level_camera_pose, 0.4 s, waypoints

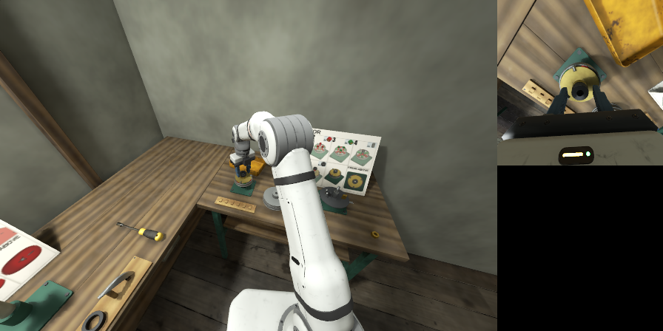R -27 558 626, 1 100 0, 84 -1 54, 48. Base. Camera 662, 0 63 77, 100 0 0
R493640407501600500584499554048 B500500500

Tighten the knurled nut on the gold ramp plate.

R493640407501600500570499571048
